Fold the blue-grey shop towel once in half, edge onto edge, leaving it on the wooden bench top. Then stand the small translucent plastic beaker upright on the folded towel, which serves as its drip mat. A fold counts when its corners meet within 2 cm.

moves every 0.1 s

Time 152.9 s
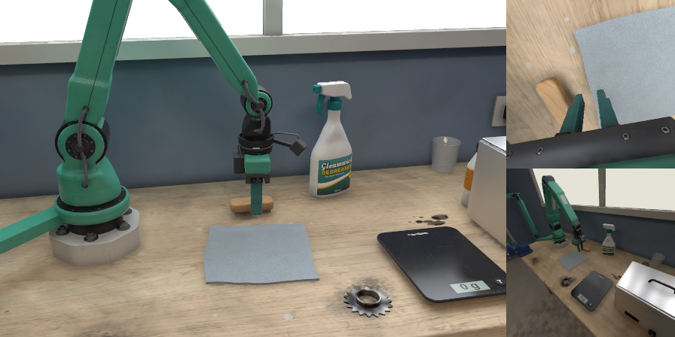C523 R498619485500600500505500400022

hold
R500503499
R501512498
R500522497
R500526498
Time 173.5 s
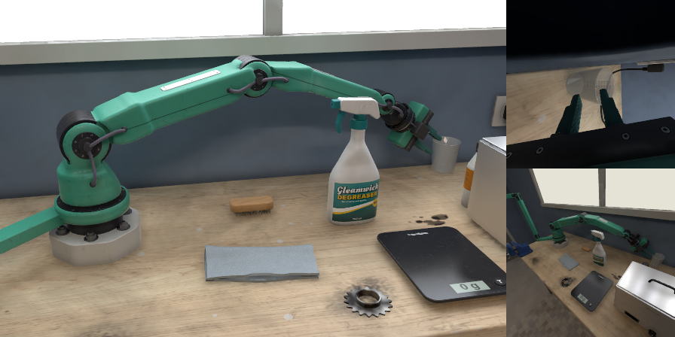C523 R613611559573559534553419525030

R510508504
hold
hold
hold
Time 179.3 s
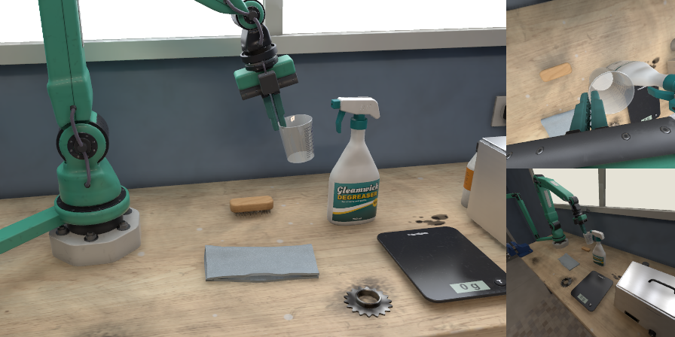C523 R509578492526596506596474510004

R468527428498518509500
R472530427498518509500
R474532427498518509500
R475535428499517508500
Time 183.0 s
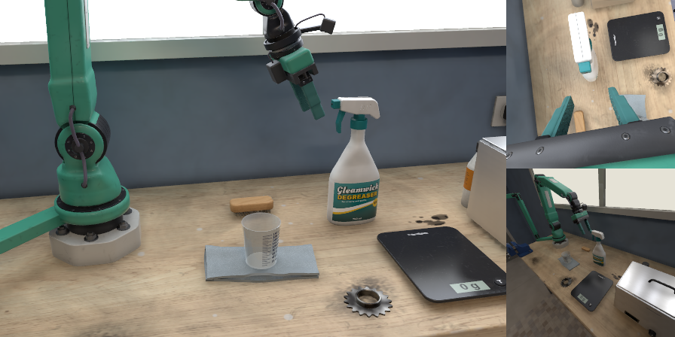C523 R527568490541591507524497403056

R513498507
hold
R502500502
hold
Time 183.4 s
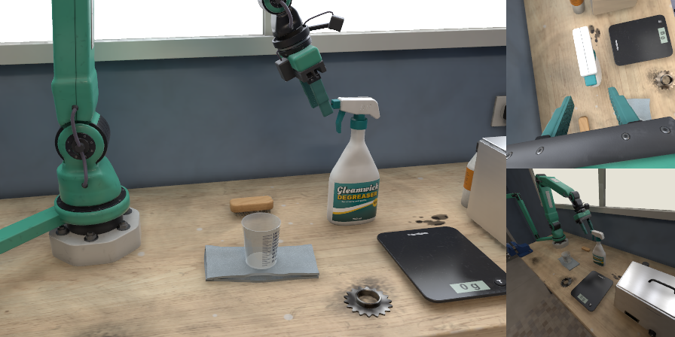C523 R530567491542591508522498403056

hold
R508501502
R517502503
R528504505
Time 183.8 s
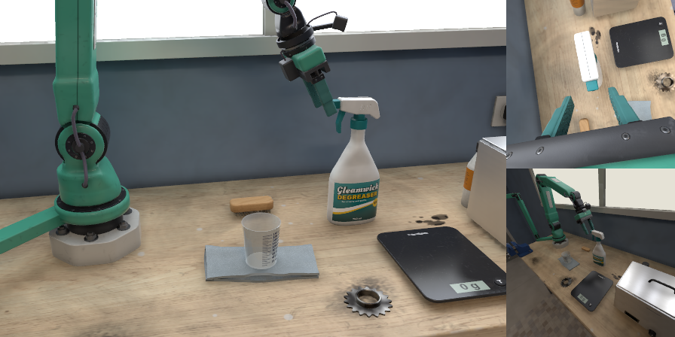C523 R533567492542591508522498403056

R536506507
R540506507
R540506507
R534505506
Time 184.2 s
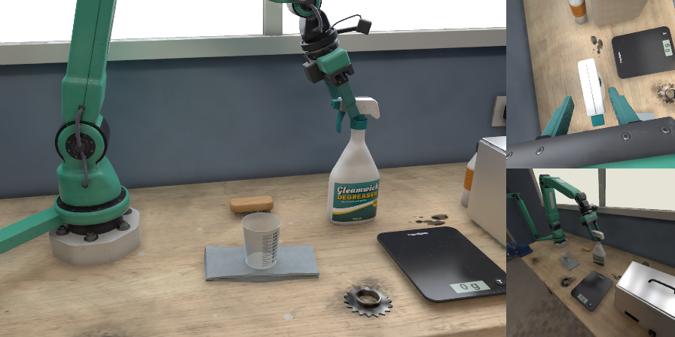C523 R545569494541591508522498403056

R526505505
R516503503
R509502502
hold
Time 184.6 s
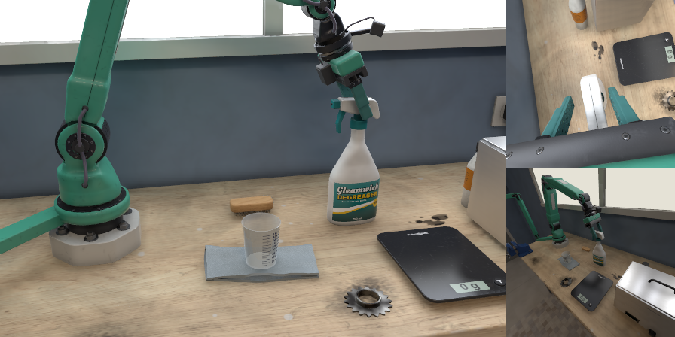C523 R550570495541591508522498403056

R501500501500500500460
R500500500500500500460
R500500500500500500460
hold
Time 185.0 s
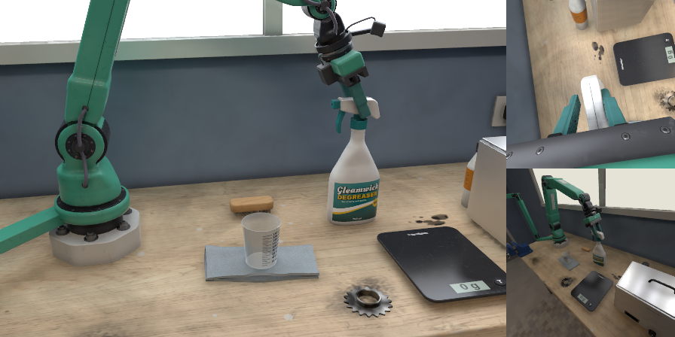C523 R550570495542591508522498403025

R500500500500500500478
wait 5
R500495502
R499490504
R498486512500498500500
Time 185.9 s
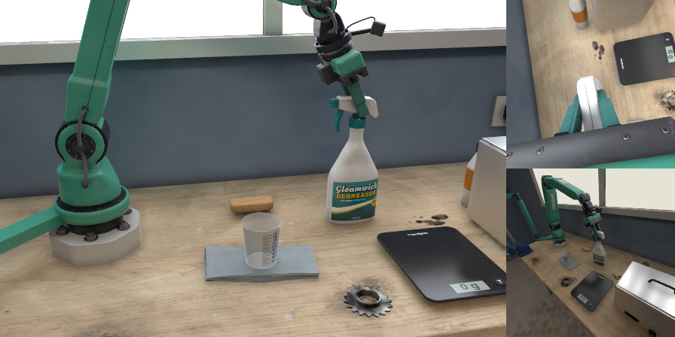C523 R550570496541591508523498403024

R496482521500496499500
R495484531500493498500
R492489539500491499500
R490490546500490499500
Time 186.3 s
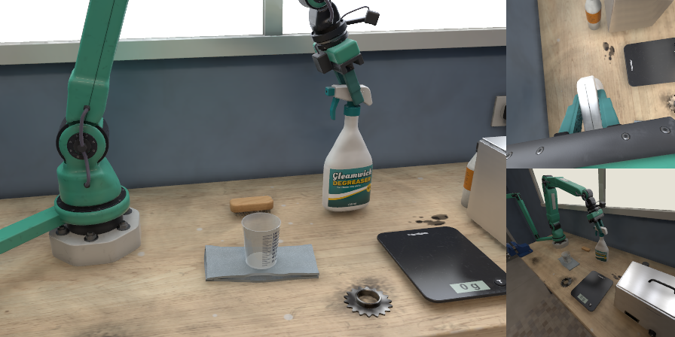C523 R548566505541591511529499404024

R490493549500489500500
R490495549500489500500
R490499547500489500500
R491503541500490499500
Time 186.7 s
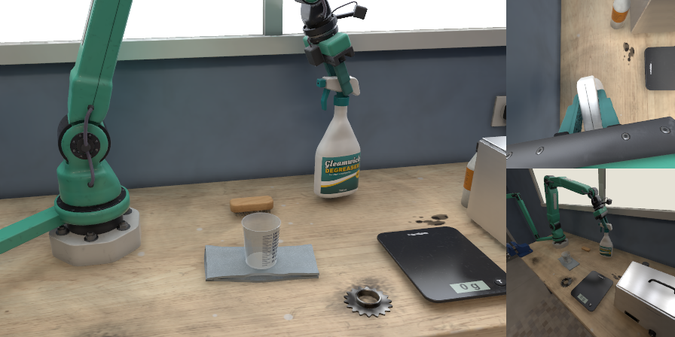C523 R545565520539591516540499408024

R493507534500492499500
R495511524
R497512515500497500500
R498510507
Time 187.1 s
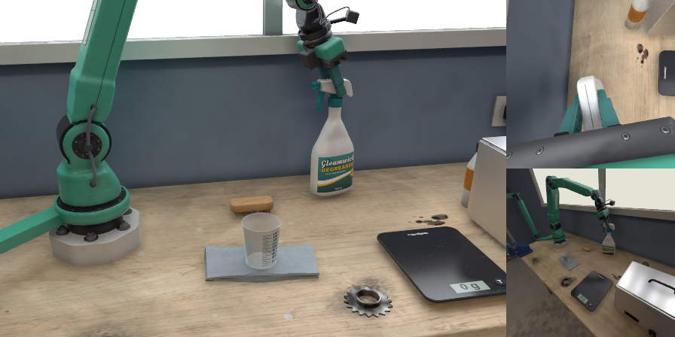C523 R543569528539590518545499411024

R499507502
hold
hold
hold
R500498500
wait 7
R499498500500500500536
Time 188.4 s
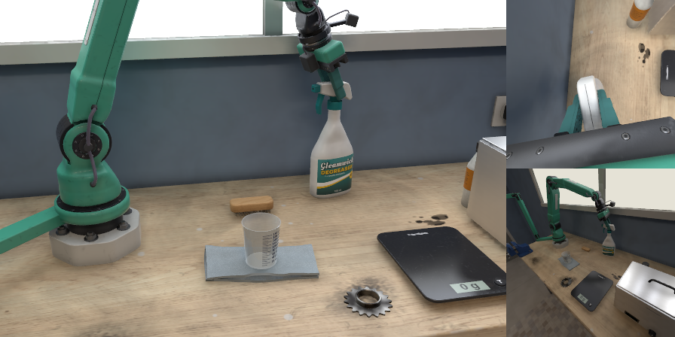C523 R543570528538591518545499411024

R500500500
hold
hold
hold
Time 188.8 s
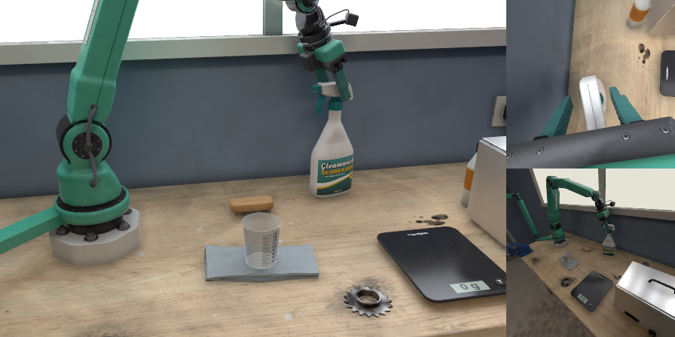C523 R543570529539590518545499411060

R494499497
R485495493
R471489487
R458483480500500500515
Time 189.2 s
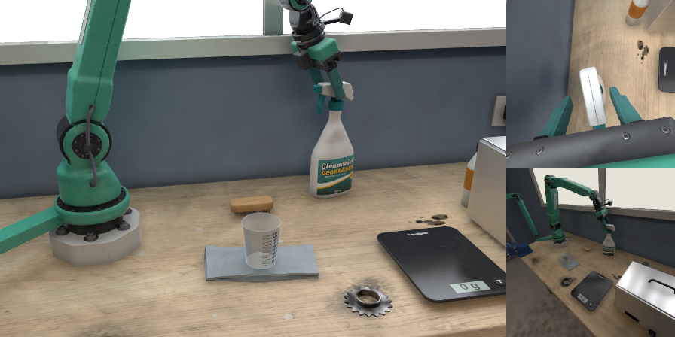C523 R538568526539590518545499411060

R448480476
R442479473500500500530
R444482474
R451486477
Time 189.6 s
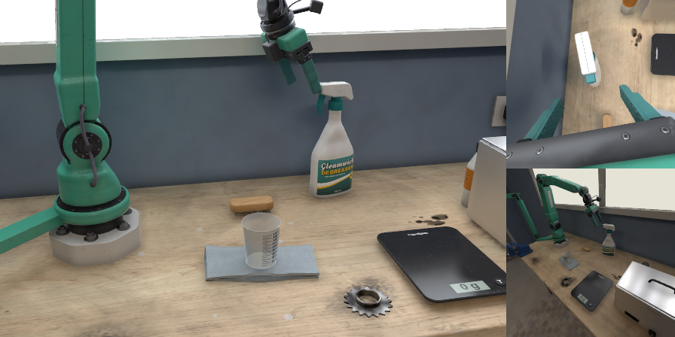C523 R522562518539590518545499411090

R465491484
R479495490
hold
hold
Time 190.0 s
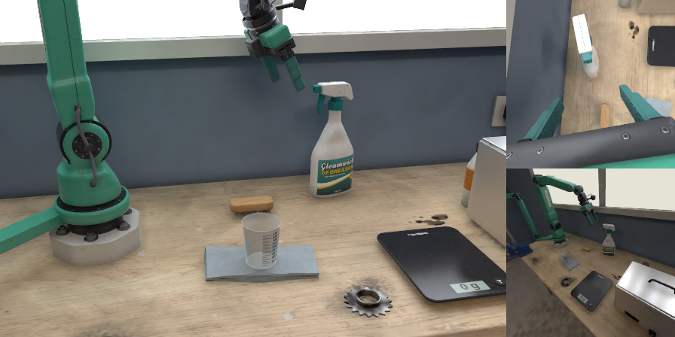C523 R515560515539590518545499411090

R499500500
hold
hold
hold
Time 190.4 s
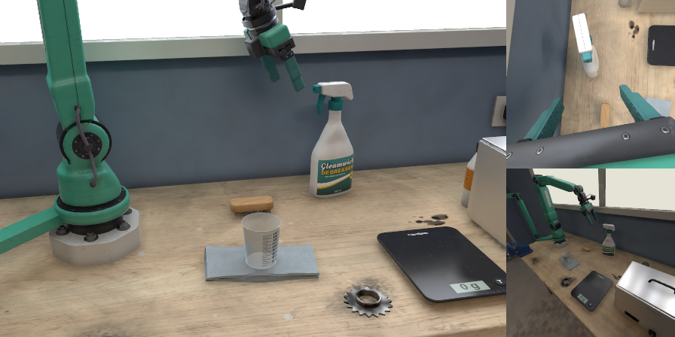C523 R515560515539590518545499411090

hold
hold
hold
hold
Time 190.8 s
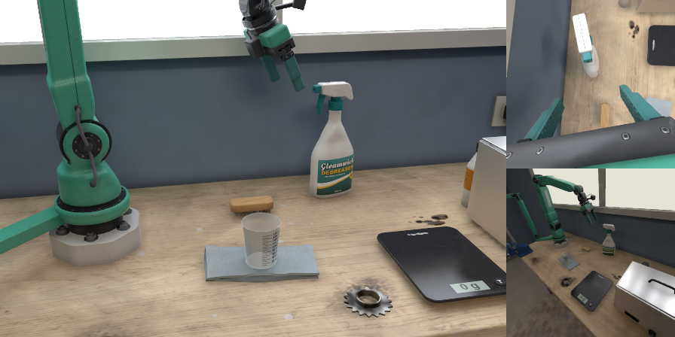C523 R515560515539590518545499411090

done
